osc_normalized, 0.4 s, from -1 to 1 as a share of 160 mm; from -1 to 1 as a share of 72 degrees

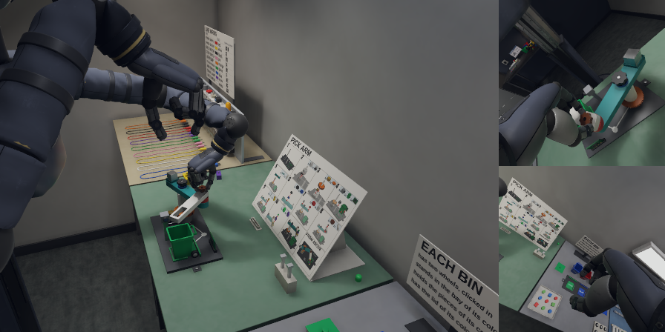R 421 -300 557, 0 0 -100, 98 19 0, 23, tips 14 21 124, 15 74 125, 6 43 74, -10 40 66, -21 39 59. L 474 130 191, 0 -1 -100, 100 10 0, 10, tips 17 -29 124, 15 -63 125, 7 -45 63, -10 -43 56, -22 -42 51. Base. Camera 426 -872 788, 17 87 -47, 98 -18 1

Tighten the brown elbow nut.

[0.000, 0.000, 0.000, 0.000, 0.000, 0.000, 0.52, 0.000, 0.000, 0.000, 0.000, 0.000, 0.000, 0.000, 0.000, 0.000, 0.000, 0.000, 0.000, 0.000, 0.000, 0.000, 0.000, 0.004, 0.001, -0.003, 0.004, -0.156, 1.00, 0.002, -0.039, -0.016, 0.008, 0.032, -0.011, 0.000, 0.000, 0.000, 0.000, 0.000, 0.000, 0.000, 0.000, 0.000, 0.000, 0.000, 0.000]
